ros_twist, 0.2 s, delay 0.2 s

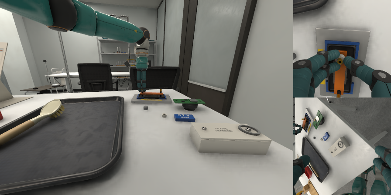R 437 -257 960, 23 60 -77, -27 -72 -64, 109, tips 0 -64 145, 12 63 146, -12 62 147. L 655 255 809, -4 -2 -100, 94 33 -5, 5, tips 0 11 145, 12 -12 146, -12 -10 146. Base. Head 22 17. Camera 178 36 922, 88 36 -29, 38 -92 0

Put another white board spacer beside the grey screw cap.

right_twist: {linear: {x: 0.000, y: 0.000, z: 0.000}, angular: {x: 0.00, y: 0.00, z: 0.00}}
right_gripper: {position: 0.110}
right_thumb: {thumb_x: 0.000, thumb_y: 0.000, thumb_z: 0.000}
right_index: {index_x: 0.000, index_y: 0.000, index_z: 0.000}
right_middle: {middle_x: 0.000, middle_y: 0.000, middle_z: 0.000}
left_twist: {linear: {x: 0.000, y: 0.000, z: 0.024}, angular: {x: 0.00, y: 0.00, z: 0.00}}
left_gripper: {position: 0.000}
left_thumb: {thumb_x: 0.000, thumb_y: 0.006, thumb_z: 0.006}
left_index: {index_x: 0.000, index_y: 0.000, index_z: 0.000}
left_middle: {middle_x: 0.000, middle_y: -0.002, middle_z: 0.007}
cmd_vel: {linear: {x: 0.000, y: 0.000}, angular: {z: 0.00}}
head: {pan: 0.00, tilt: 0.00}
